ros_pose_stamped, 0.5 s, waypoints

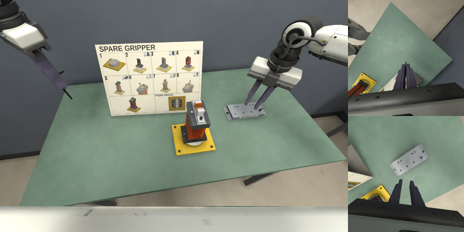R 505 -299 934, 0 1 -100, -53 -85 -1, 25. L 480 349 1056, 0 0 -100, 55 83 0, 4. Base. Head 0 54. Camera 143 0 1357, 58 0 -81, 0 -100 0
right_pose: {position: {x: 0.5046, y: -0.2992, z: 0.9345}, orientation: {x: -0.961, y: 0.277, z: 0.004, w: 0.006}}
right_gripper: {position: 0.0255}
left_pose: {position: {x: 0.4797, y: 0.3491, z: 1.0557}, orientation: {x: -0.288, y: -0.958, z: 0.001, w: 0.001}}
left_gripper: {position: 0.0044}
base: {forward: 0.0000, left: 0.0000, turn_left: 0.000}
head: {pan: 0.001, tilt: 0.949}

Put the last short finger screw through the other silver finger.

right_pose: {position: {x: 0.5598, y: -0.3949, z: 0.8729}, orientation: {x: -0.908, y: 0.419, z: 0.001, w: -0.002}}
right_gripper: {position: 0.0277}
left_pose: {position: {x: 0.4798, y: 0.3491, z: 1.0556}, orientation: {x: -0.288, y: -0.958, z: 0.001, w: 0.001}}
left_gripper: {position: 0.0000}
head: {pan: 0.002, tilt: 0.947}
